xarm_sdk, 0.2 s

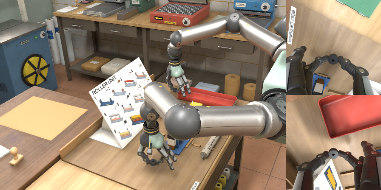R 660 -244 952, 0 0 -100, -98 20 0, 21, tips 0 -20 144, 23 79 145, 0 18 146, -23 79 145. L 476 327 949, 0 -1 -100, 94 34 0, 21, tips 0 20 144, 23 -78 145, 0 -19 146, -23 -83 143. Base. Camera -54 1201 1825, 47 -73 -49, -86 -51 -5
right.set_servo_cartesian([659.6, -244.1, 952.2, -179.9, 0.0, -101.7])
right.set_gripper_position(141)
right.move_thumb(0.0, -20.2, 144.2)
right.move_index(23.0, 78.9, 144.8)
right.move_middle(0.0, 18.4, 145.9)
right.move_ring(-23.0, 78.6, 145.0)
left.set_servo_cartesian([476.5, 327.2, 949.5, -180.0, 0.4, 109.7])
left.set_gripper_position(140)
left.move_thumb(0.0, 19.7, 144.5)
left.move_index(23.0, -77.6, 145.1)
left.move_middle(0.0, -18.8, 146.0)
left.move_ring(-23.0, -83.1, 143.1)
base.move(0.0, 0.0, 0.0)

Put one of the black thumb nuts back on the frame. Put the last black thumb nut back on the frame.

right.set_servo_cartesian([658.7, -242.4, 980.8, -180.0, -0.1, -75.8])
right.set_gripper_position(40)
right.move_thumb(0.0, -0.8, 136.0)
right.move_index(23.0, 79.2, 144.8)
right.move_middle(0.0, -10.9, 131.6)
right.move_ring(-23.0, 78.9, 145.0)
left.set_servo_cartesian([476.8, 325.8, 980.0, -179.8, -0.1, 133.3])
left.set_gripper_position(41)
left.move_thumb(0.0, 0.1, 136.0)
left.move_index(23.0, -77.7, 144.9)
left.move_middle(0.0, 11.2, 131.4)
left.move_ring(-23.0, -81.2, 144.0)
base.move(0.1, 0.0, 0.0)
